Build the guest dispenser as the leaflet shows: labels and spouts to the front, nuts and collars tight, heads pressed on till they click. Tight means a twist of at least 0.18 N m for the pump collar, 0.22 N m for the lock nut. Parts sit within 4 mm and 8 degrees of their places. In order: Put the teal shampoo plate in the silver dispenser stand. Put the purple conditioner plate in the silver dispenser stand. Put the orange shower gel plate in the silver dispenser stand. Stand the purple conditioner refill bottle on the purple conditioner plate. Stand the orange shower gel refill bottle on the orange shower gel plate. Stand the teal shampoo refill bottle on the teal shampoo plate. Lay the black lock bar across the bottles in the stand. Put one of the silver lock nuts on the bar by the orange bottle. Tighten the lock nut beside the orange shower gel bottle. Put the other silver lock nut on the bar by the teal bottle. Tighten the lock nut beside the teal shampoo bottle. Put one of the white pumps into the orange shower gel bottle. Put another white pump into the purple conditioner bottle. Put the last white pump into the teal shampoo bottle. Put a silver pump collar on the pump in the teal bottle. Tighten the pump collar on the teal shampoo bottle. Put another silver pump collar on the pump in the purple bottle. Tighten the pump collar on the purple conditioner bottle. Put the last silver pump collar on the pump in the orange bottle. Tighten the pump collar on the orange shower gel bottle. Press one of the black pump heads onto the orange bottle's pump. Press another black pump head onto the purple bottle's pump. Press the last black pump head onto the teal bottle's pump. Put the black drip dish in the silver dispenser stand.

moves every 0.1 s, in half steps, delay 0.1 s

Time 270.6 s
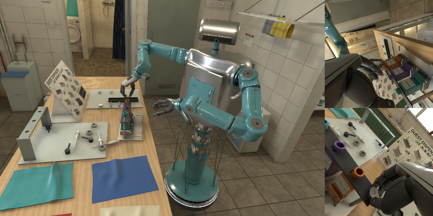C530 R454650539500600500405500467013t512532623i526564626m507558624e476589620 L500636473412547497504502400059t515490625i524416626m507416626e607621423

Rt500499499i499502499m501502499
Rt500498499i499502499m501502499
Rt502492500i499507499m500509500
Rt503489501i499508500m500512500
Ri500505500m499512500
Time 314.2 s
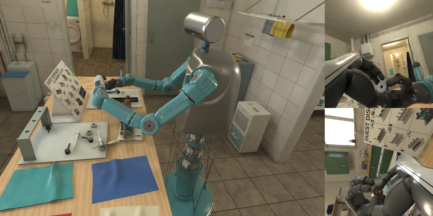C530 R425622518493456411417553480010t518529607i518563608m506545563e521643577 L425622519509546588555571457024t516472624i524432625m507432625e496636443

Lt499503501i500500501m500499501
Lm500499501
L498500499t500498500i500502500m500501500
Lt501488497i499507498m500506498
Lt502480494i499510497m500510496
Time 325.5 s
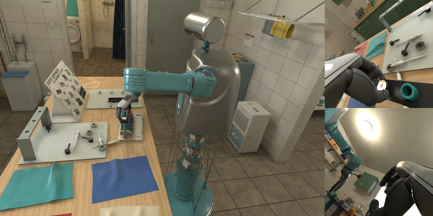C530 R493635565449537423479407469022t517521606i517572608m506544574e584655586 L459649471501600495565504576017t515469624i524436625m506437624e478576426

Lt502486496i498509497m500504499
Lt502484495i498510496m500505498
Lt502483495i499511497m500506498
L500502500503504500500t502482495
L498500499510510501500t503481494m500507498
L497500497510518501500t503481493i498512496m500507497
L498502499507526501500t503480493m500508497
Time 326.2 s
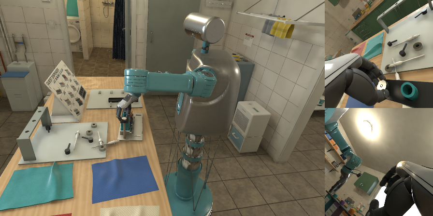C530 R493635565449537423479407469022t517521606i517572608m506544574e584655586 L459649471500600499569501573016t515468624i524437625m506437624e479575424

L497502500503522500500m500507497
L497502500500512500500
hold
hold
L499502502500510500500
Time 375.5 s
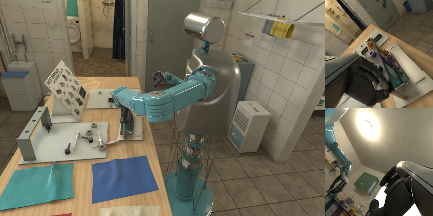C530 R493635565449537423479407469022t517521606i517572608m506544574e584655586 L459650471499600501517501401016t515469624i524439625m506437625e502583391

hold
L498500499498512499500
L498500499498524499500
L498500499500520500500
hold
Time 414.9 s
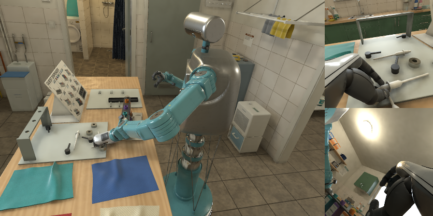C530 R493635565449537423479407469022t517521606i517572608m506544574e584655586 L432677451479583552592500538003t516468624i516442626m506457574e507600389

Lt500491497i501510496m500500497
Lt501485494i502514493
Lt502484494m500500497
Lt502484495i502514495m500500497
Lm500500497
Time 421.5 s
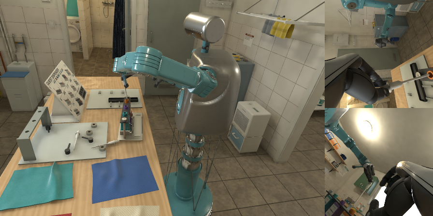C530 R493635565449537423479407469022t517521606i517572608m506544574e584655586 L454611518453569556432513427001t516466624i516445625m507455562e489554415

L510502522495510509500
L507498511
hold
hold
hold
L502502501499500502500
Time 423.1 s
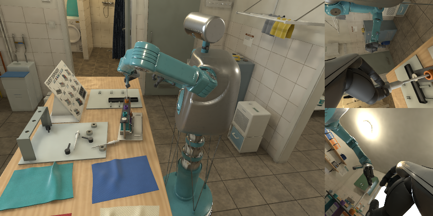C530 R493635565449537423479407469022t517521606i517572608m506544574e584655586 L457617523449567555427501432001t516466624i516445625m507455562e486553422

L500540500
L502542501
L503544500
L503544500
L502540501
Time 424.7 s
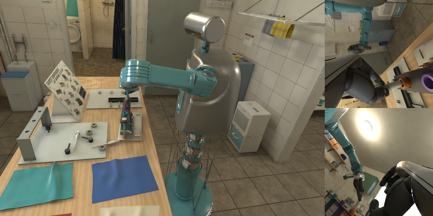C530 R493635565449537423479407469022t517521606i517572608m506544574e584655586 L456637523449567555427501432001t516466624i516445625m507455562e481568423

L501520498
L498520499
L497520500
L499516502
L500510500
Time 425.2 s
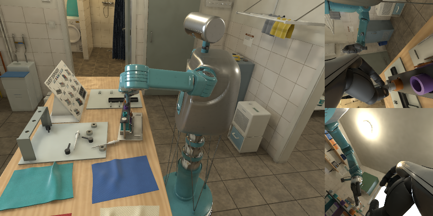C530 R493635565449537423479407469022t517521606i517572608m506544574e584655586 L456643523449567555427501432001t515466624i516445625m507455562e480572423

L501508498
L501506498
hold
L500502500
hold
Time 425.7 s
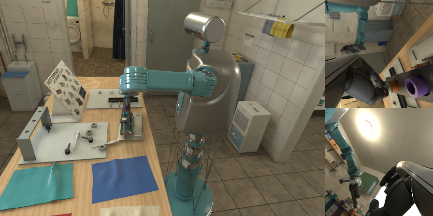C530 R493635565449537423479407469022t517521606i517572608m506544574e584655586 L456645523449567555427501432001t515466624i516445625m507455562e479574423

L500500500
hold
L500500500
L498504499
hold
hold
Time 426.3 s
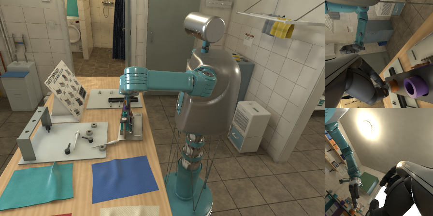C530 R493635565449537423479407469022t517521606i517572608m506544574e584655586 L456645523449567555427501432001t515466624i516445625m507455562e479574423

L500502500
Lt503485495
hold
Lt502489497i502511496
Lt500496499i500504499
Lt499500500i500499500
Lt500501500i500499500
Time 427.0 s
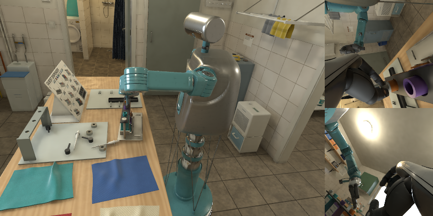C530 R494635565449537423479407469022t517521606i517573608m506544574e584655586 L456645523449567555427501432002t515467624i516444626m507455562e479575423

Lt500502500i500498500
Lt500502500i499498500
Lt500506500i499493500m500500502
Lt500511500i499487500
Lt500509500m500501507
Lt500505500m500501504
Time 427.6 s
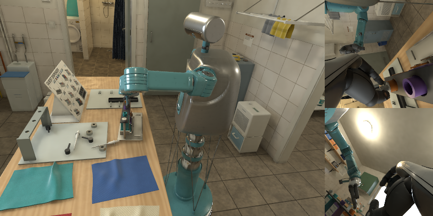C530 R493635565449537423479407469022t517521606i517572608m506544574e584655586 L456645523449567555427501432012t515473624i515437626m507455564e479575423

Lm500501507
Lm500500505
Lm500500505
hold
hold
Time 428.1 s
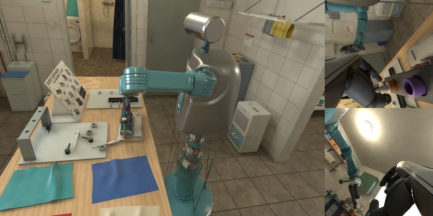C530 R493635565449537423479407469022t517521606i517572608m506544574e584655586 L456645523449567555427501432020t515478624i515429626m507456572e479575423

Lm500500501
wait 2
L504490498
L508476494
L513456485
L513442475
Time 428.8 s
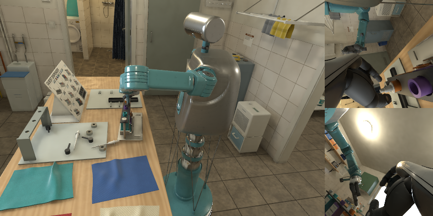C530 R493635565449537423479407469022t517521606i517572608m506544574e584655586 L457642522449567555427501432020t515478624i515429626m507457574e480573422

L505448465499492492500
L496464461498482483500
L486482454500474479500
L479492451499472476500
L474498450498472475500
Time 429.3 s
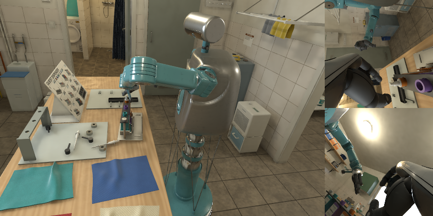C530 R493635565449537423479407469022t517521606i517572608m506544574e584655586 L457632511450573547438508422020t515478624i515429626m507457574e486562415

L471498450496472476500
L472498453498472477500
L472496453499470476500
L472498453498470475500
L472500453496472476500
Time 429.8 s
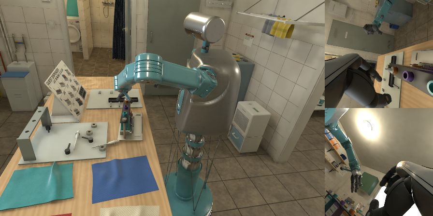C530 R493635565449537423479407469022t517521606i517572608m506544574e584655586 L450632498457584534464519409020t515478624i515429626m507457574e491558409

L472500453496472476500
L473500451498472477500e513492487
L476498448498472477500e514504477
L477498447498470475500e515508476
L477500450498470475500e512506479
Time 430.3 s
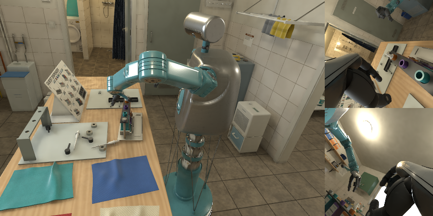C530 R493635565449537423479407469022t517521606i517572608m506544574e584655586 L443632484469592523493522403020t515478624i515429626m507457574e495555406

L477502452496472476500e511508483
L478504455496472476500e509508486
L482514453498470475500e505512488
L481528451498472477500e502518488
L482548446498474477500e497530487
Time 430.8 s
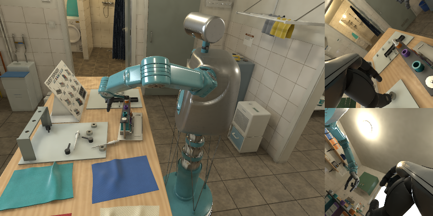C530 R493635565449537423479407469022t517521606i517572608m506544574e584655586 L438634471486598515523518404020t515478624i515429626m507457574e497558401

L487570450498476480500e493546486
L491582458498480483500e493556486
L500584466499482486500e496560486
L508574475499486489500e500554484
L513562487499492494500e505548488
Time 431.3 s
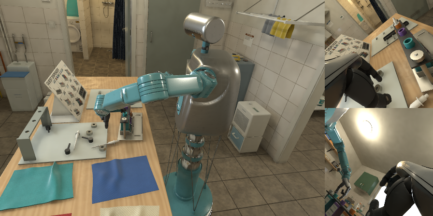C530 R493635565449537423479407469022t517521606i517572608m506544574e584655586 L437654460500599512543511411020t515478624i515429626m507457574e496570398

L518556497e502540491
L524554502e505538491
L526550506e508534491
L522538508e505528494
L516530506e503522497
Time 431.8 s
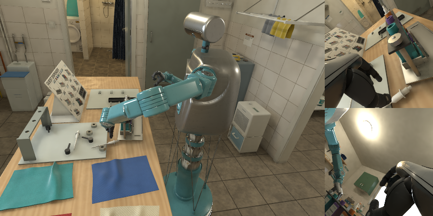C530 R493635565449537423479407469022t517521606i517572608m506544574e584655586 L443668459501599512545510412020t515478624i515429626m507457574e497581395

L507518504
hold
hold
hold
L507506501t500499500
L513514503t500498500i500501500
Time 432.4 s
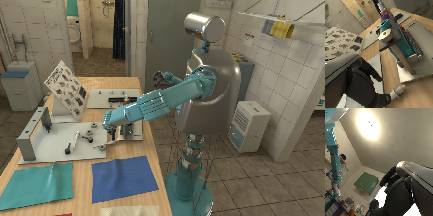C530 R493635565449537423479407469022t517521606i517572608m506544574e584655586 L444671460501599512545510412020t515478624i515429626m507457574e497584395

L517520504
L519524505t500499500i500502500
L517524504500498500500t500499500
L515522504
L509518502
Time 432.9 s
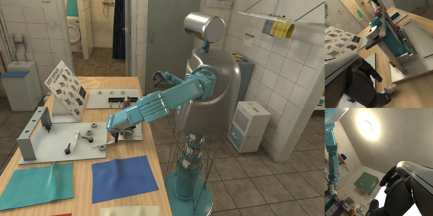C530 R493635565449537423479407469022t517521606i517572608m506544574e584655586 L448676461501599512546510412017t515476624i515430626m507457574e497586395

L504516501
L499512502
L497510500
L498508499
L500504500
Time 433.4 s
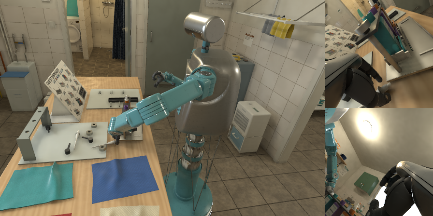C530 R493635565449537423479407469022t517521606i517572608m506544574e584655586 L449680462501599512546510412017t515476624i515431626m507457574e497589395

hold
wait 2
Lt500499500i500503500
L502502501t501495499i501507498m500500499
Lt500498500i500504500m499500500
Lt500497499i500504499
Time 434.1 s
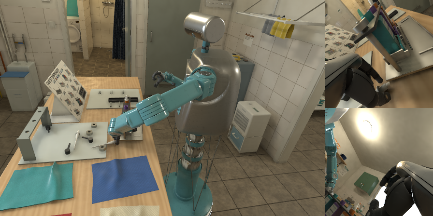C530 R493635565449537423479407469022t517521606i517572608m506544574e584655586 L449681462501599512546511412012t515473624i516435625m507457574e497589396

Lt501493498i501507498m500500498
Lt500499500i500501500m500500501
Lt500495499i500505499m500500499
Lt499500501i499500501m500500502
Lt500498501i500502501
Lt500499501i500501501
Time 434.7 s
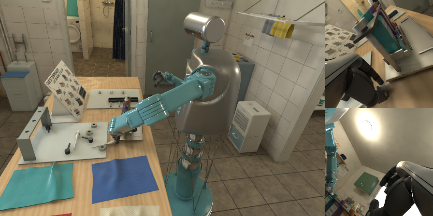C530 R493635565449537423479407469022t517521606i517572608m506544574e584655586 L449681462501599512546511412005t515468623i516440624m506457573e497589396

Lt500497501i501503501
Lt500496500i501505500
Lt500495500i501506500
Lt500498499i500503499
Lt500493498i501508497m500500499
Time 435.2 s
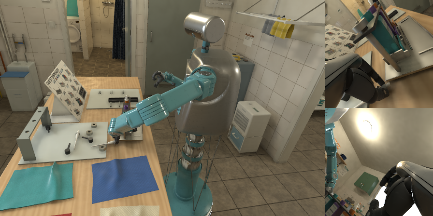C530 R493635565449537423479407469022t517521606i517572608m506544574e584655586 L449681462501599512546511412002t515466625i516442626m506457574e497589396

Lt501487496i502513495m500500497
Lt502483494i503516493
Lm500500497
Li502516494m500500497
Lm500500497
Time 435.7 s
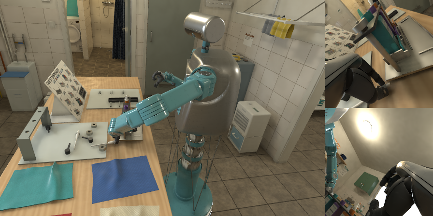C530 R493635565449537423479407469022t517521606i517572608m506544574e584655586 L449681462501599512546511412000t515465624i517444625m506457572e497589396

Lm500500497
Lm500500497
hold
L498494499m500500497
L497488497
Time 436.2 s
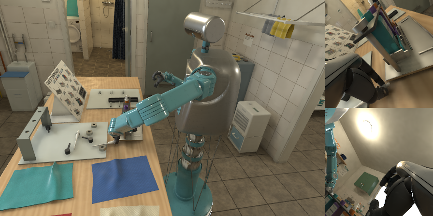C530 R493635565449537423479407469022t517521606i517572608m506544574e584655586 L449680462501599512546511412000t515464624i516444626m506456567e497589396

L498486499m500500497
L497484500
L493478499
L488472498m500499499
L487472497
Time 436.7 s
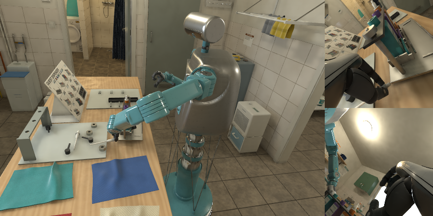C530 R493635565449537423479407469022t517521606i517572608m506544574e584655586 L448676461501599512546511412000t515464624i516444626m506456564e497586395

L486472498
L486476498
L488480498
L491488498
hold
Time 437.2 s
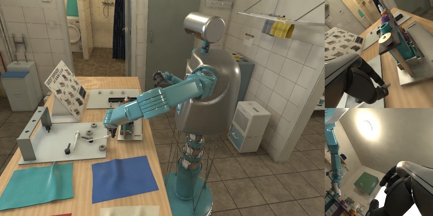C530 R493635565449537423479407469022t517521606i517572608m506544574e584655586 L445669461501599512546511412000t515464624i516444626m507455563e497583395

hold
hold
L497488500
L496472499501500498500e508492494
L488450498503500497500e512490489
L483432496502500494500e512488489
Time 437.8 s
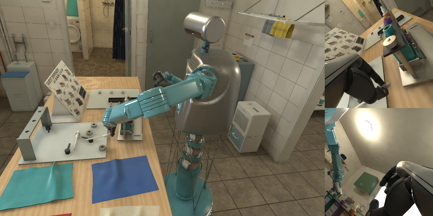C530 R493635565449537423479407469022t517521606i517572608m506544574e584655586 L444667461501599513546511412000t515464624i516444626m507455563e498581394

L480414496504500493500e511478491
L481404497505500491500e509470495
L487412503508500484500
L492426509512498476500
L496444515514498470500
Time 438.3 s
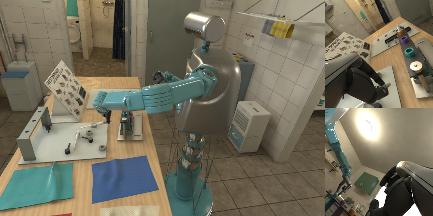C530 R494635565449537423479407469022t517521606i517572608m506544574e584654586 L440645460509598517547511413000t515464624i516444626m507455563e500576393

L493446518517498467500
L496450520518498466500
L501452524517498467500
L502452523517500467500
L500450521517500467500
